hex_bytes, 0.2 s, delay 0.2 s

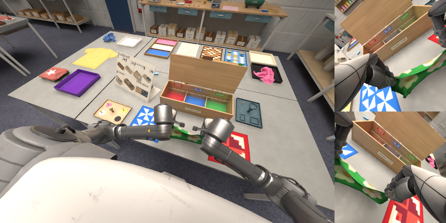R 206 596 268, -4 99 -13, 29 14 95, 0, tips 17 44 134, 24 54 136, 7 55 135, -12 51 132. L 22 595 326, -4 99 -13, -30 -14 -95, 0, tips 18 -46 135, 24 -54 136, 6 -52 136, -11 -51 132. Base. Head 20 54. Camera 743, 0 82 58, 100 0 0

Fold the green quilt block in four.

7EE7FA80A800800800FFF8008008008008008008008008008008008007F580180A800800800FFF800800800800800800800800800800800800800800800800800
